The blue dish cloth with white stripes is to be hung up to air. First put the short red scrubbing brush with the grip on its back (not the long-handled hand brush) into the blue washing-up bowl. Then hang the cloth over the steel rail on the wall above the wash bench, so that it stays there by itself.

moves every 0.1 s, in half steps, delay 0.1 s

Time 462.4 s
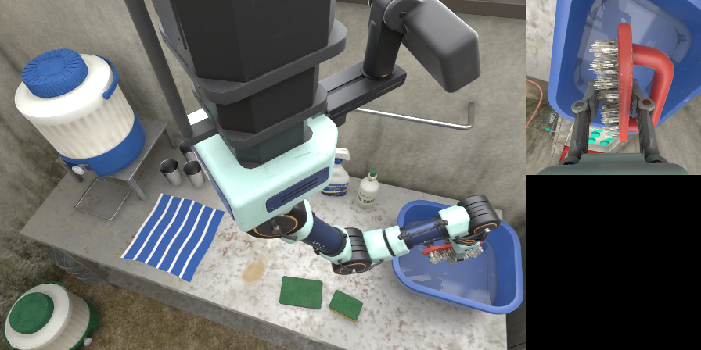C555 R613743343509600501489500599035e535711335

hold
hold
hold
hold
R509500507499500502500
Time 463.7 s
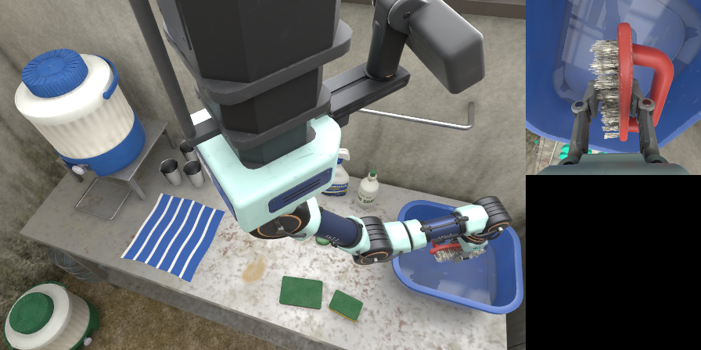C555 R623760350500600500487500599035e548703338

R500568500
R500556500
R500548500
R500538500
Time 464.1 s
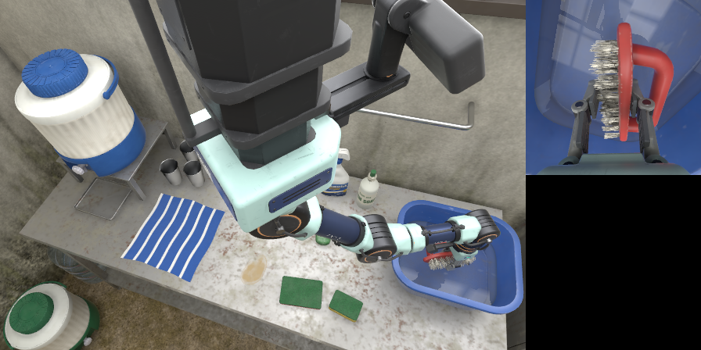C555 R623776350499600500487500599035e550702339

R500526500
R500514500
hold
hold
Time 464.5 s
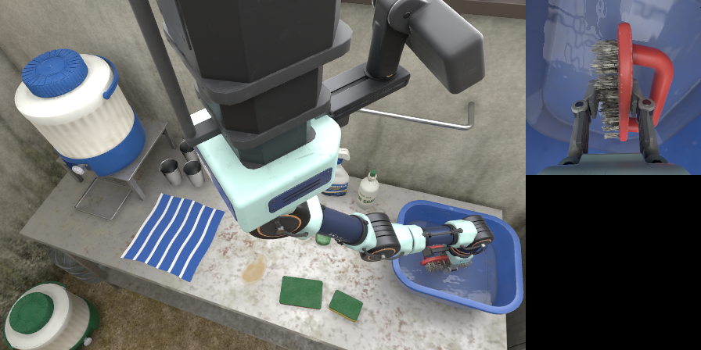C555 R623782350500600500487500599035e551700339

hold
R500500500500500500525
hold
hold
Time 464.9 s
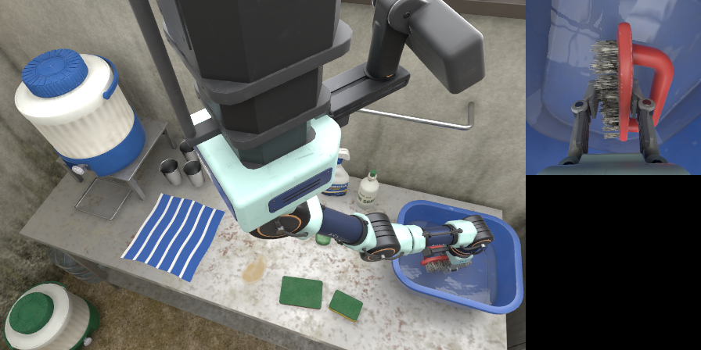C555 R623782350500600500487500599038e551700339

hold
hold
hold
R500498500
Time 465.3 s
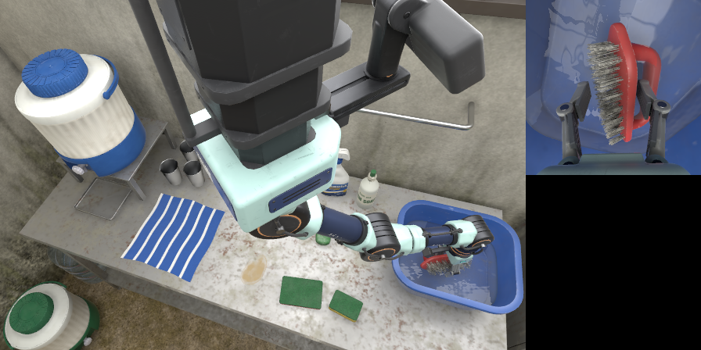C555 R623782350500600500487500599060e551700339

R500486500
R500468500500500500511
R500438500
R496414501500500500516
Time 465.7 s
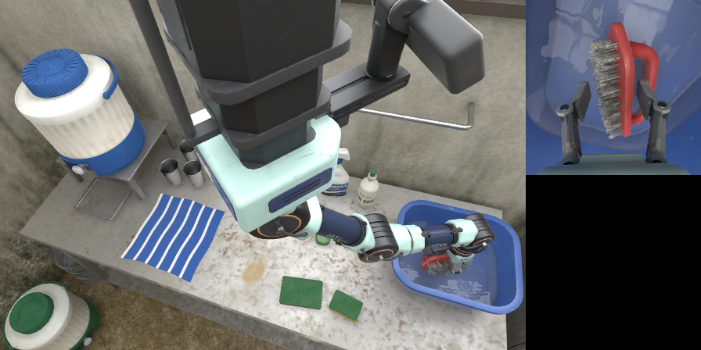C555 R623779350500600500487500599061e550702339

R474404505500496500500
R443412511499492502497
R408448518499488502500
R389486519499486502494
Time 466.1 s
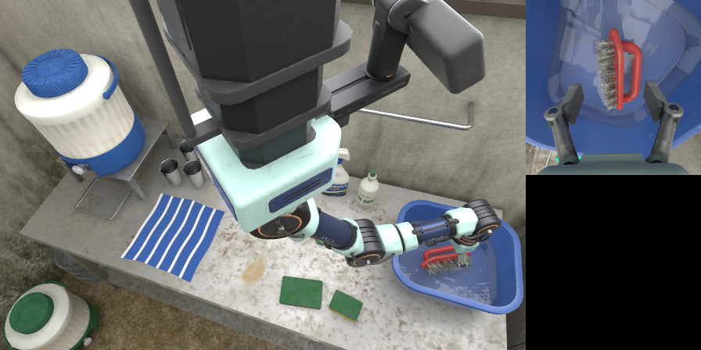C555 R617760351501600500484500599076e542708338

R383504520501486504500
R395506519501486504500
R425504515499490502500
R452504508499494502500
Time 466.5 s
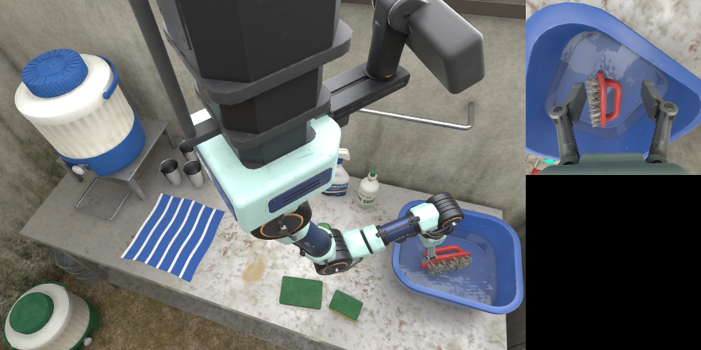C555 R595758356501600500474500597070e522717337

R478502504
hold
R500500500
hold
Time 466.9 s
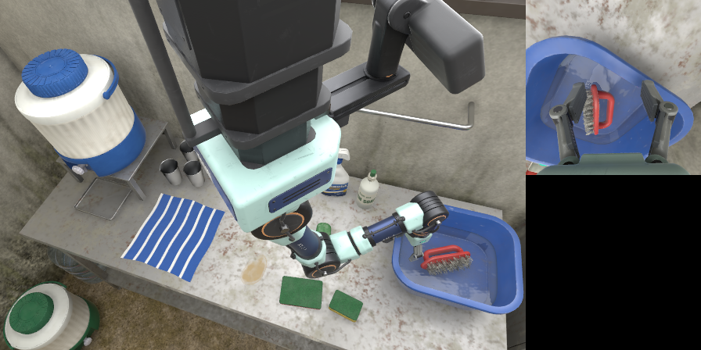C555 R588759357501600500472500596070e517719336

B499501501
B496503505
B489507512
B481512522
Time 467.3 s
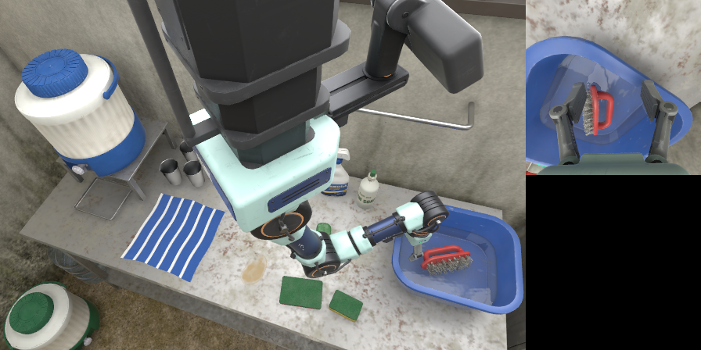C555 R588758357500600500471500596070e516719336

B473518532
B465522541
B459526548
B453529554
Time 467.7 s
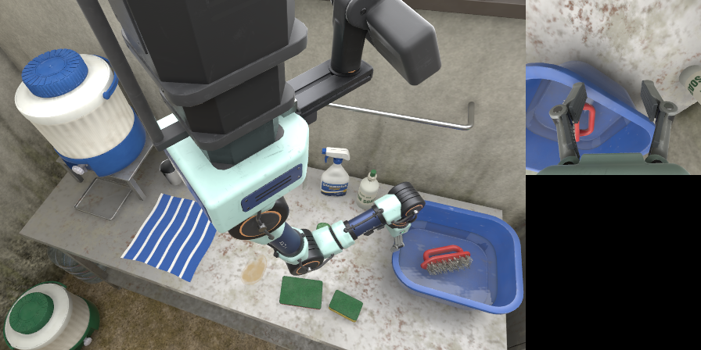C555 R573758366500600500463500593070e503719339

B448532560
B444534564
B441536569
B439537571
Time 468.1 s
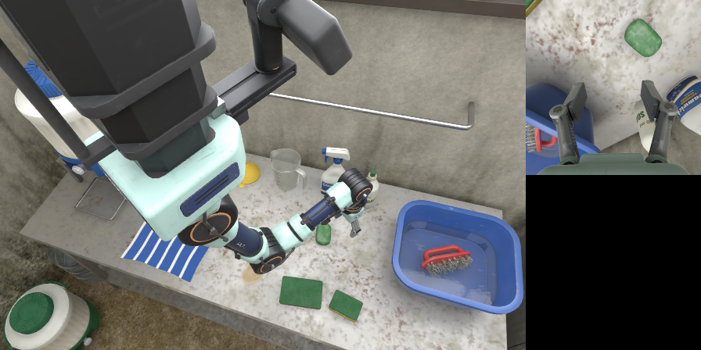C555 R540758379500600500448500585070e477719341

B439536570
B440535568
B441535567
B445533563
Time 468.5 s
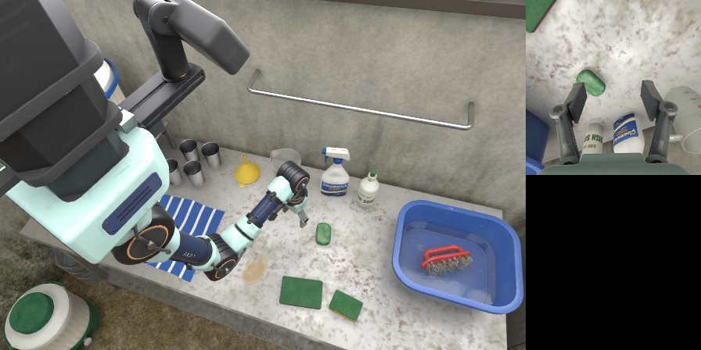C555 R498758387500600500431500572070e444719336

B450531559
B455528554
B460525547
B465522540
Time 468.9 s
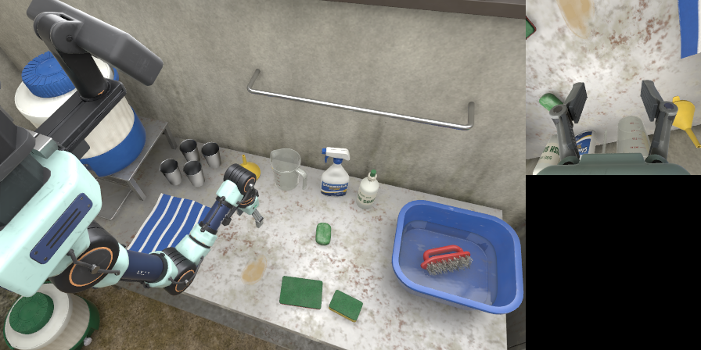C555 R463759387500600500419500559070e418719328

B473517531
B481512523
B489507513
hold
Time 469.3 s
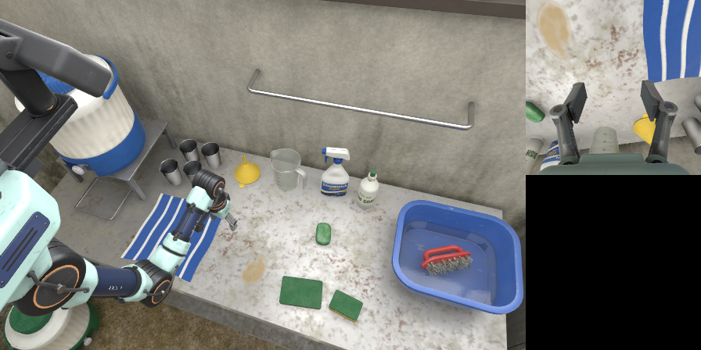C555 R443759384500600500414500551070e404719321

hold
hold
hold
hold
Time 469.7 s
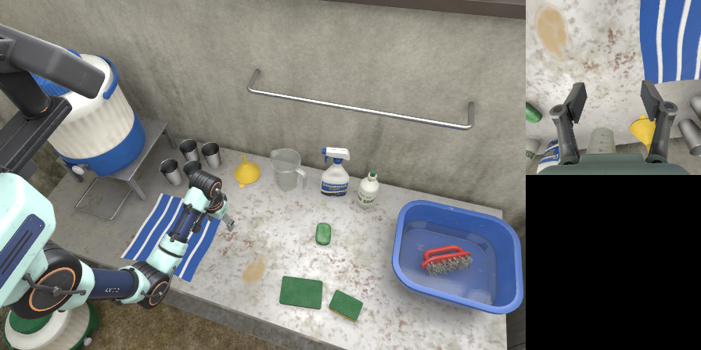C555 R442758384500600500414500550070e404719320

R487506501500498500497
R470514504500496500491
R441526508500492500500
R420538511500488500492
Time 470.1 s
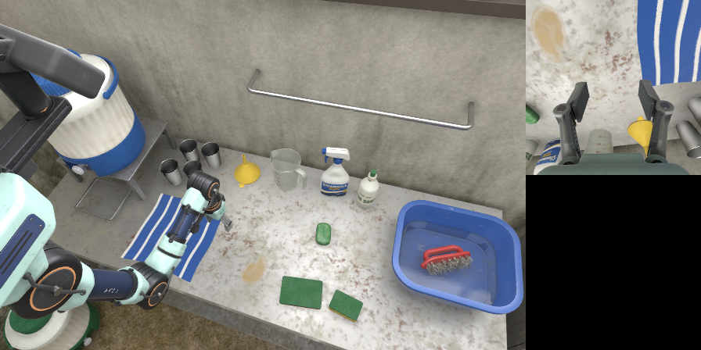C555 R439760384500600500413500549062e402719319

R407556510500486500500
R407572512500484500494
R422592510501488502500
R441602508501492502500
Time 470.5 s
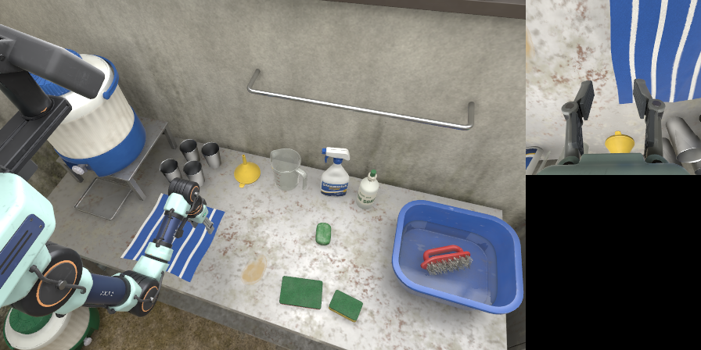C555 R421771386501600499409501541050e396721315

R466596502501494502500
R483582503
R497558502
R500538500
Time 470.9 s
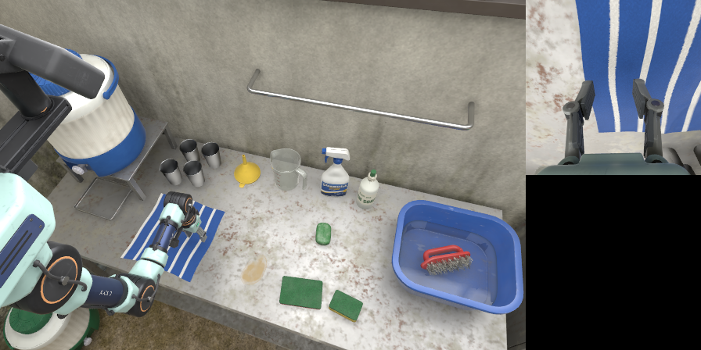C555 R412791387500600499407501536050e395721315

R502520499
hold
hold
hold
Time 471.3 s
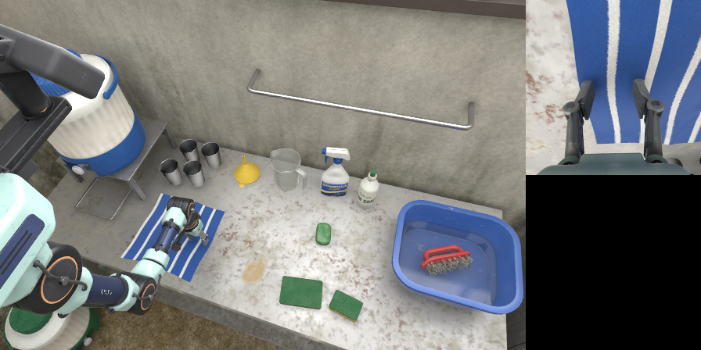C555 R412796388500600500407500536050e395721315

hold
R500504500500498500500
R500508500500496500500
R500510500500496500500
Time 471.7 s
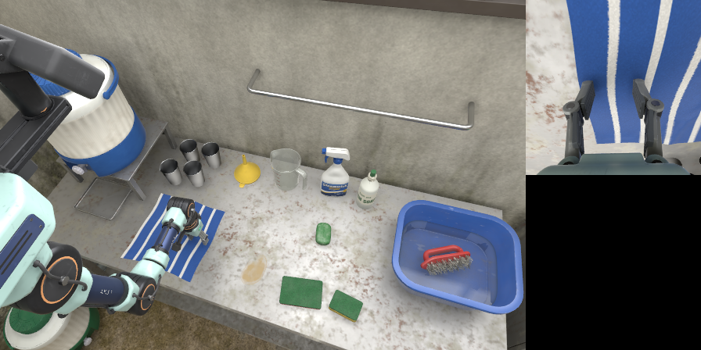C555 R412797387500600500407500536050e395721315

R500510500
R500510500
R500512500
R500500500
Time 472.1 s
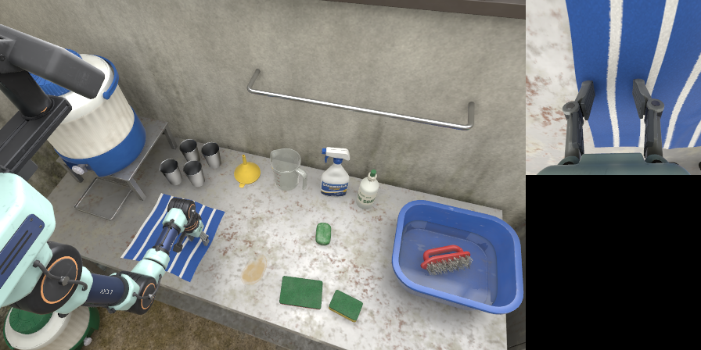C555 R412798388500600500406500534050e395721316

hold
hold
hold
hold
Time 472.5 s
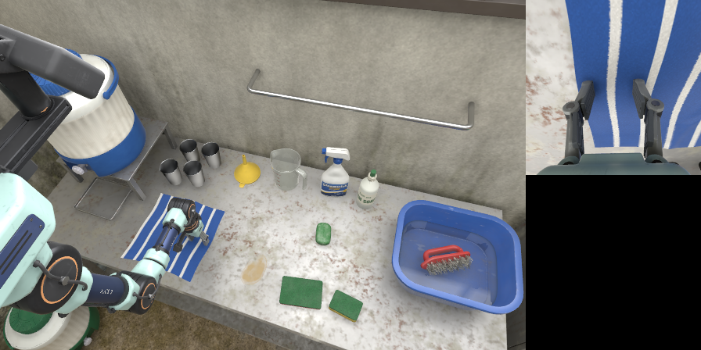C555 R412798388500600500406500534050e395721316

hold
R500502500500500500490
R501502502500500500490
R502502503500500500490
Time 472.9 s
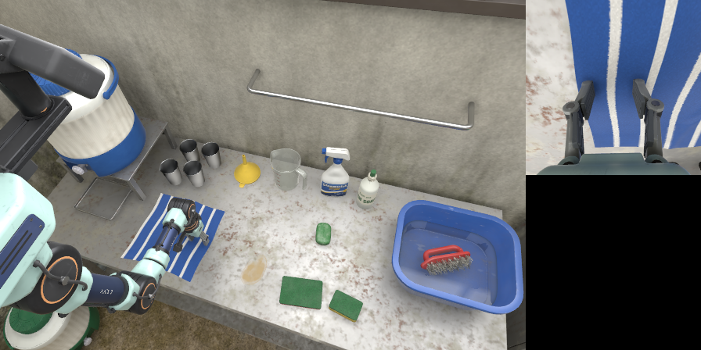C555 R412798388500600500406500534050e395721316

R501504502500500500490
R501504502500500500490
R500504500500500500490
R500506500500500500490
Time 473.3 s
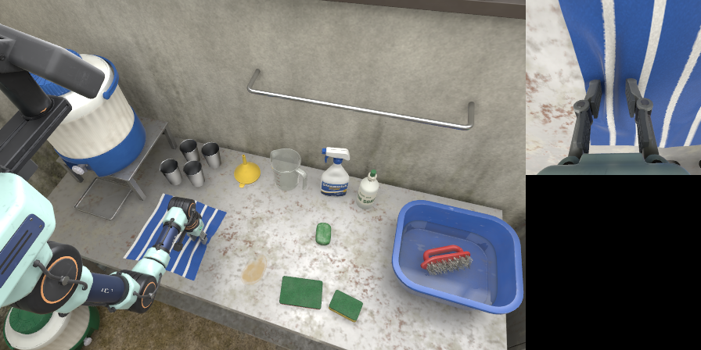C555 R413798388500600500406500534031e395721317

R501506502500500500490
R500506500500500500490
R500506500500500500492
R499506498500500500494
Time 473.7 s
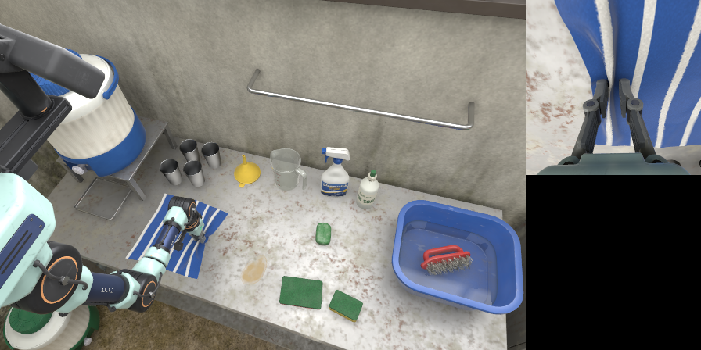C555 R413798389500600500406500534012e395721317

hold
hold
hold
R496492500501498502500
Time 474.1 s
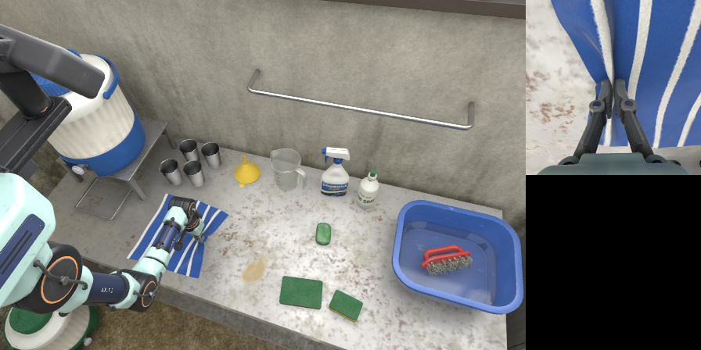C555 R413798389500600500406500534003e395721317

R489474502503496501500
R481444507502490499500
R474422511503486498500
R471400513505482497500
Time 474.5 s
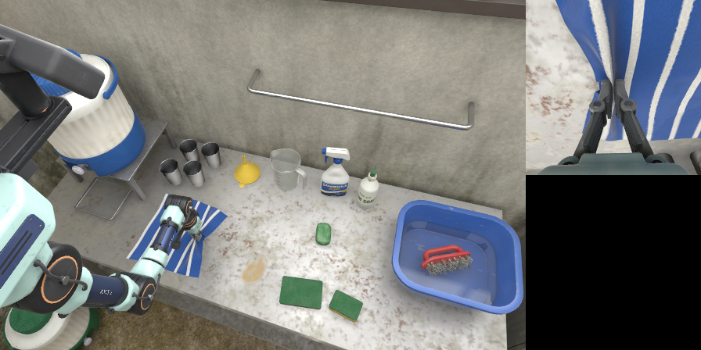C555 R411792389500600501405500531002e394721315

R469388514507476496500
R476384519509470492500
R484384519512466488500
R492384521516460483500
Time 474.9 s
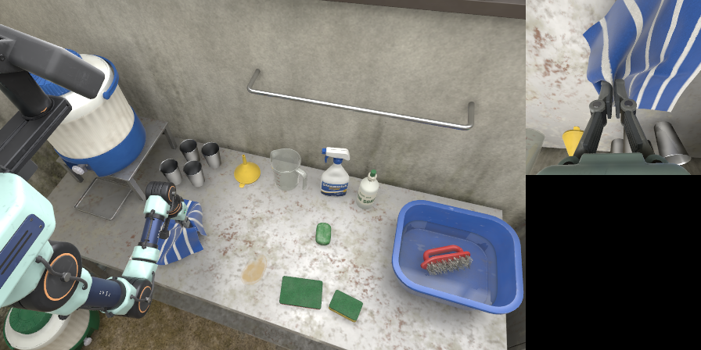C555 R405770392504600507401503515002e393721313

R499388522518456480500
R506392522520454479500
R512396523520454476500
R516396523522454475500
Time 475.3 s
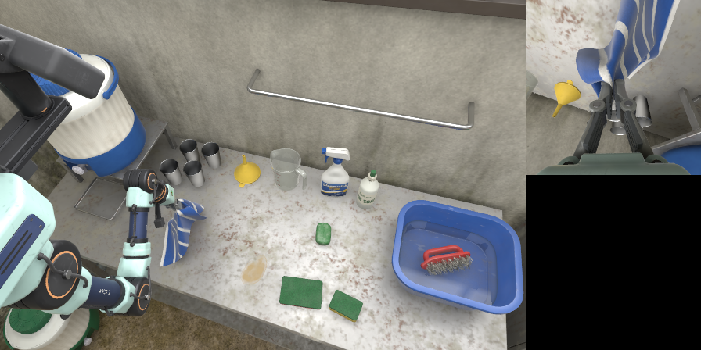C555 R404746397512597523402516485002e392721314

R522394524521454473500
R535392523522458470500
R545390524522460470500
R555392520521464469500
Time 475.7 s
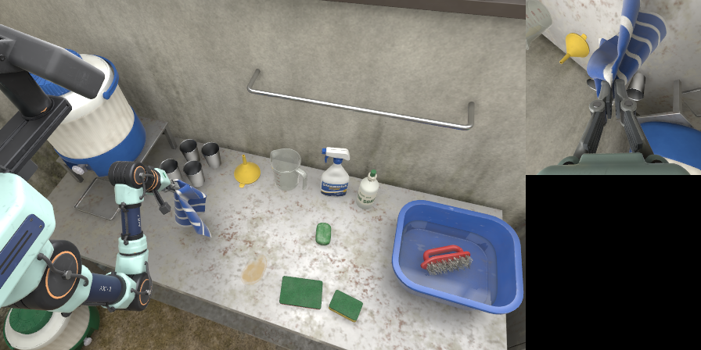C555 R409724402519588543417538460002e392721317

R564394520521468469500
R571400517519474470500
R579402518518478468500
R580404517518480468500
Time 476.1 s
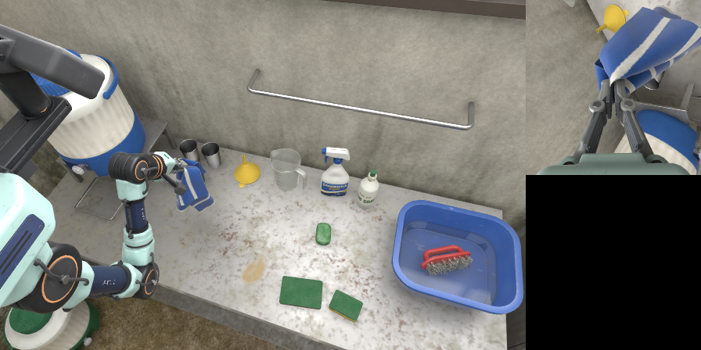C555 R422702406524576560438560449002e397718325

R579406515519480470500
R582406515519480470500
R579408515519480470500
R574414513517482471500
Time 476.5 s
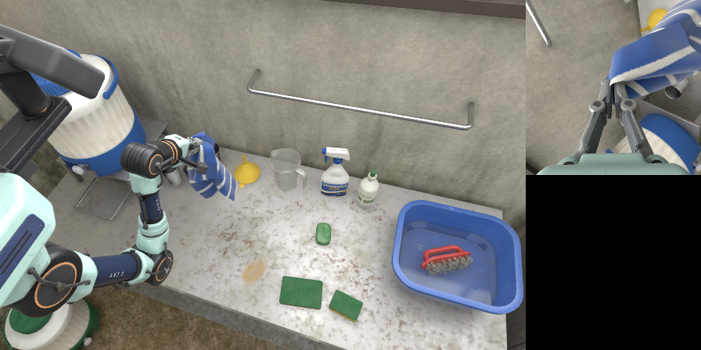C555 R438682409529561573461578450002e407714334

R563426511515486474500
R546446510512490481500
R529466506507492489500
R513484502504496495500
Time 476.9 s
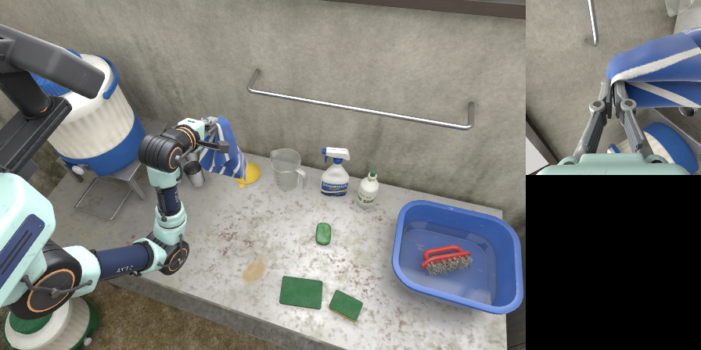C555 R452666412530548582482588455002e418708339

hold
hold
hold
hold
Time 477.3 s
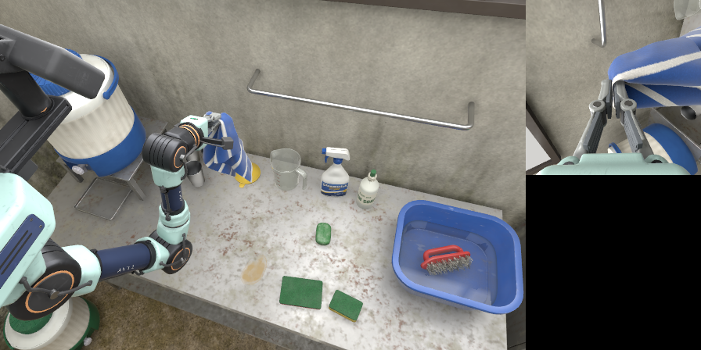C555 R454664412529546584485589457002e419708339

hold
hold
hold
hold
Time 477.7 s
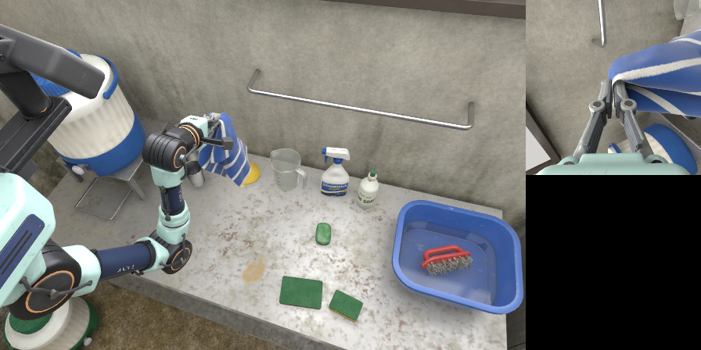C555 R453664412530546584484589457002e419708339

hold
R508492502
R519478505502500499500
R537456508503500498500
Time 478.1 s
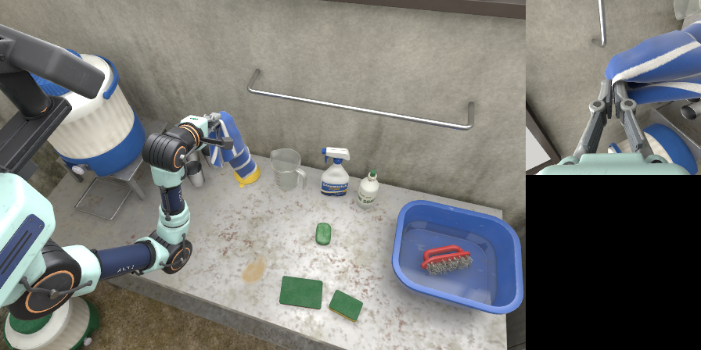C555 R454664412530546584484589457002e420707339

R551440511503500498500
R563426515504500500500
R570418516506500499500
R571418513
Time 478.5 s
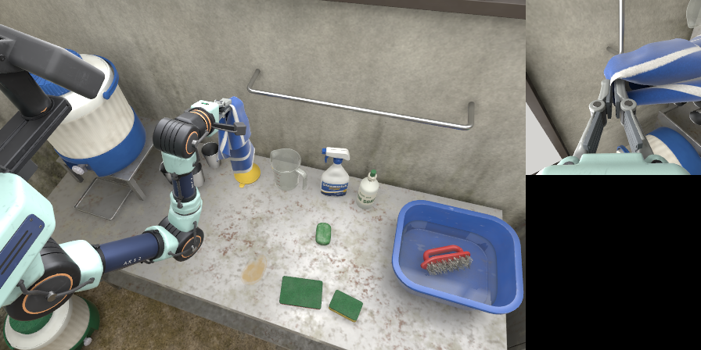C555 R464652415530544585485590459002e430698345

R574416513505502497500
R572416515505502497500
R573414516508500498500
R571418520
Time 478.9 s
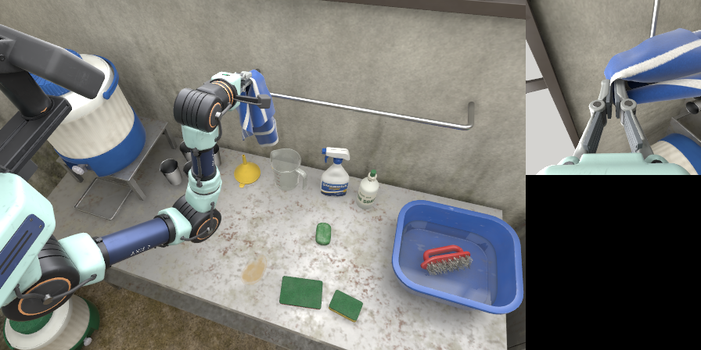C555 R479634418530541586486591462002e444683350

R571422524505502497500
R571428539505502497500
R567440553505500497500
R562454567
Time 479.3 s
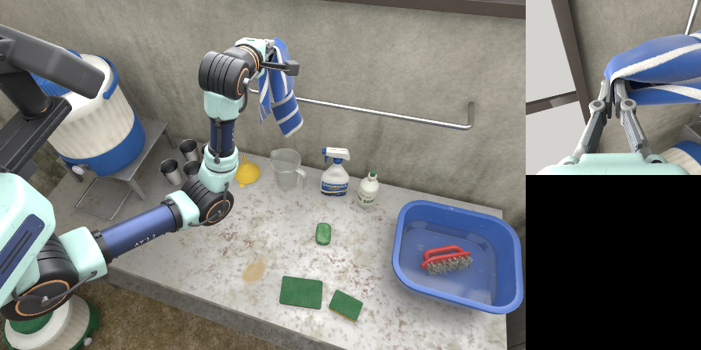C555 R494618424531538587487593464002e453666353

R554468577
R546484587
R538500589
R532522586500502500500
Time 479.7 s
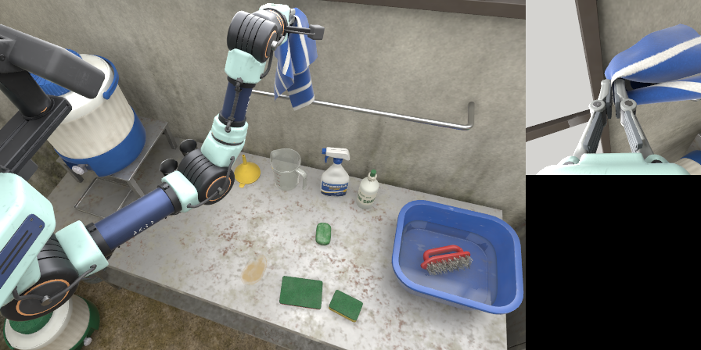C555 R506611439530537588488593465002e455650358

R525544571
R516572549500502500500
R506590522497502499500
R501600509
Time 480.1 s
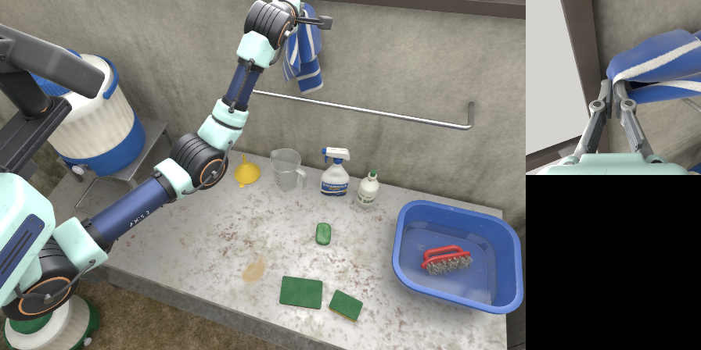C555 R512618454530538588487593464002e453645361

R499596503498502501500
R500600500
R499596498498500501500
R495596489
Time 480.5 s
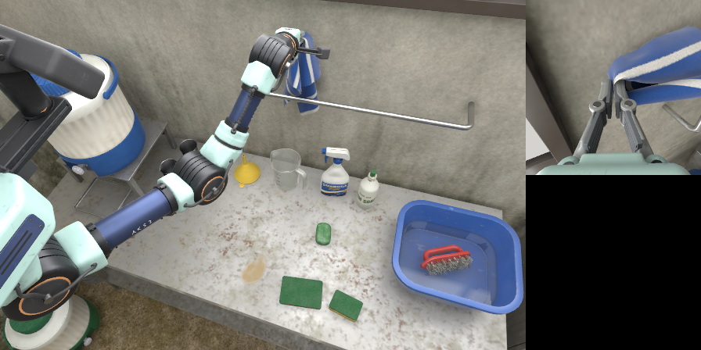C555 R512639455531540586486592463002e450659360

R492588475497500499500
R485574456
R478560441498500501500
R473550430
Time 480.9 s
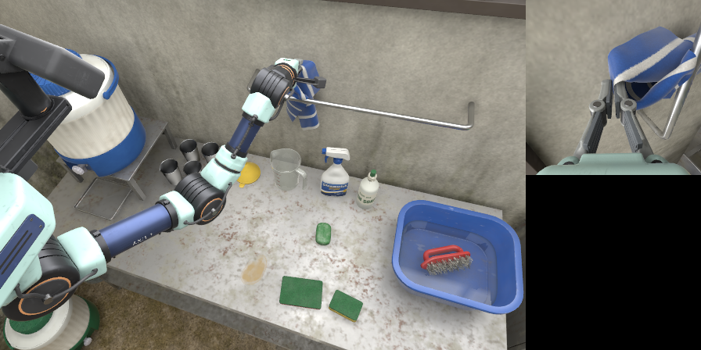C555 R510657450531541586487591462002e447675354

R474544427
R474546427
R477548432
R480558444
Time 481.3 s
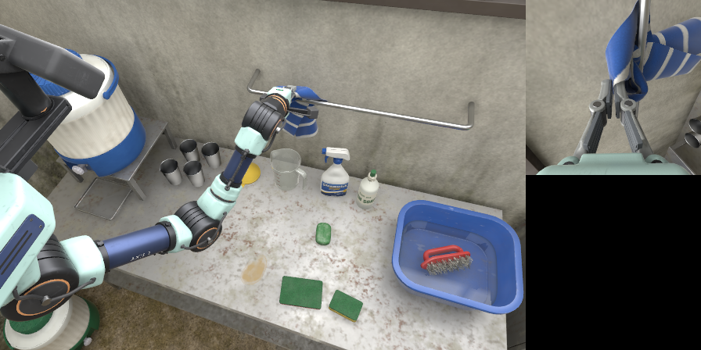C555 R505667434531541586486591461002e442691344

R486568457
R492576475
R495578489
R501578502
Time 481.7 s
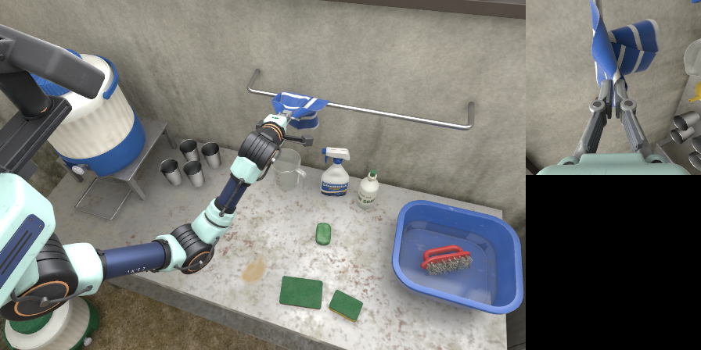C555 R501681425531541586486591461002e435701335

R505576509
R508568521
R509558527
R509544527
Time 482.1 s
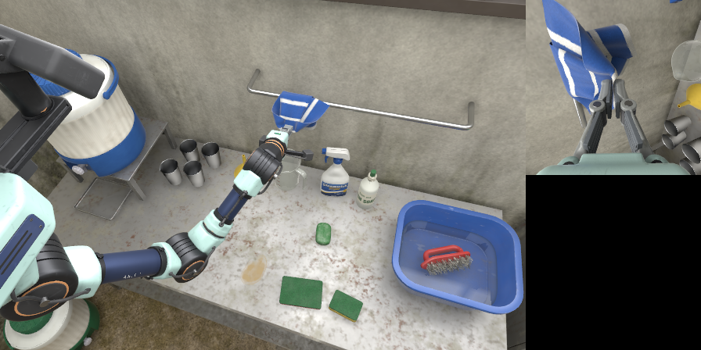C555 R502697427531541586486591461002e431705333

R505528520
R503512512
hold
hold
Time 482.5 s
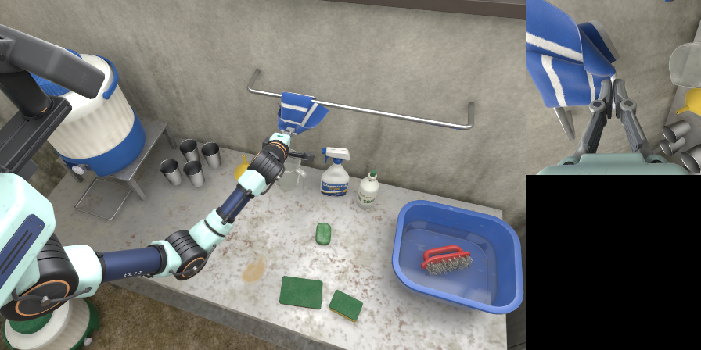C555 R503704431530541586486591461002e431705334

hold
hold
hold
hold
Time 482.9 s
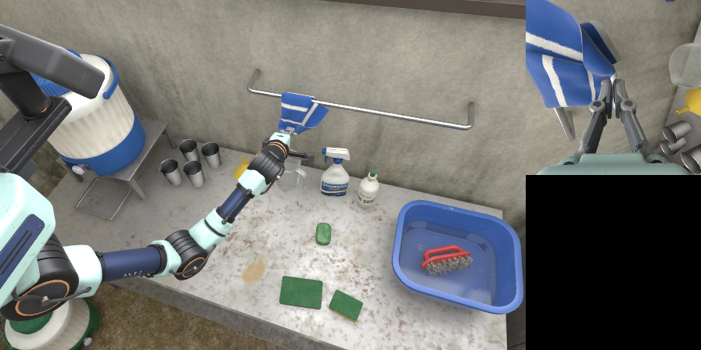C555 R503704431531541586486591461002e431705334

hold
hold
R500500500500500500532
hold
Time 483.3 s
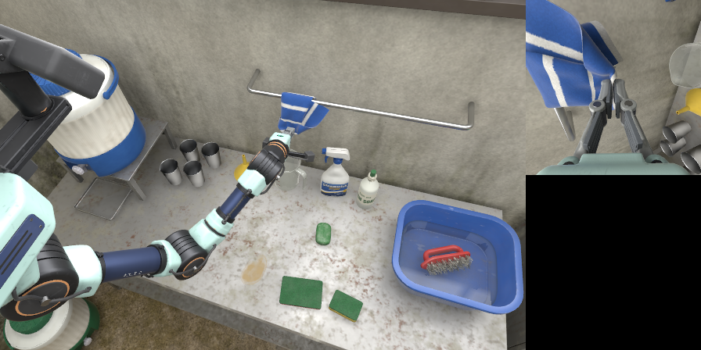C555 R503704431531541586486591461002e431705334

hold
hold
hold
hold
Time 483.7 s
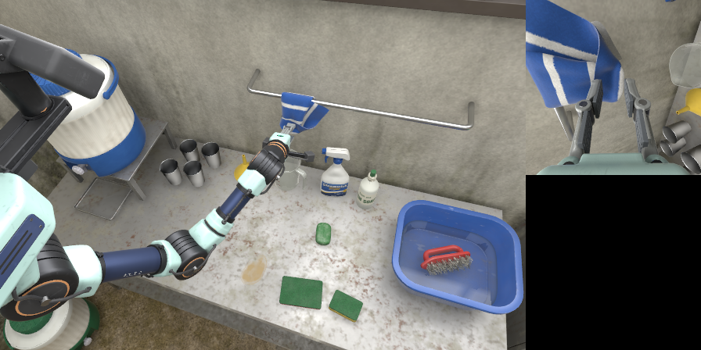C555 R503704431531541586486591461034e431705334

R500500500500500500503
R498502492
R494502483500500500511
R487506463
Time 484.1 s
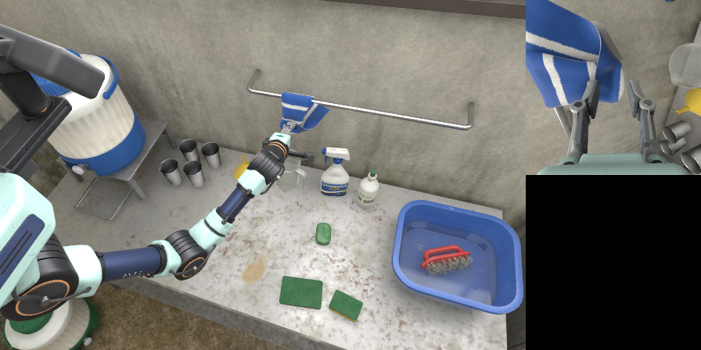C555 R503704431531541586486591461037e431705334

R481508446500500500516
R474512427
R471512417500498500515
R470512420
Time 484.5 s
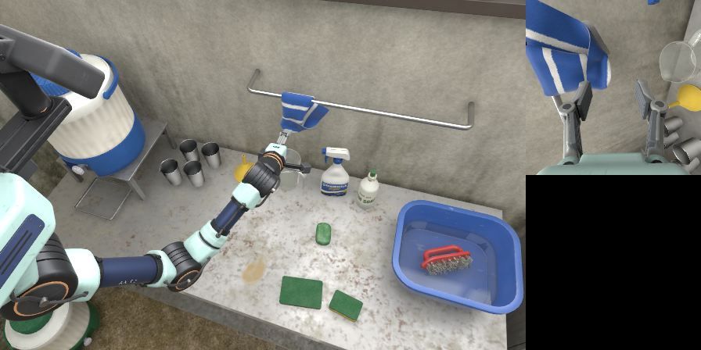C555 R500705420531541586486591461059e426710326

R474510431500500500506
R482508448
R487506468
R495502484
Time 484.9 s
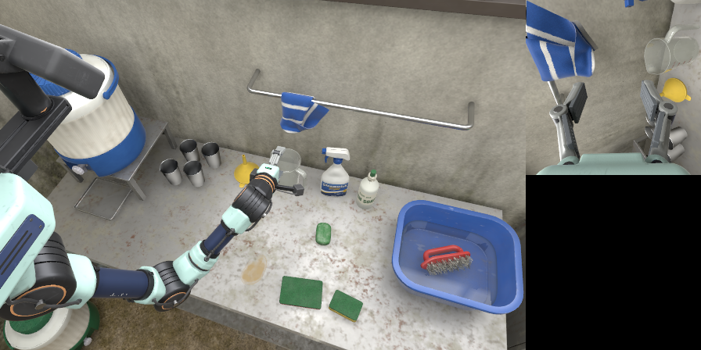C555 R494707405531541586486591461070e419716317

hold
R500500500
hold
hold
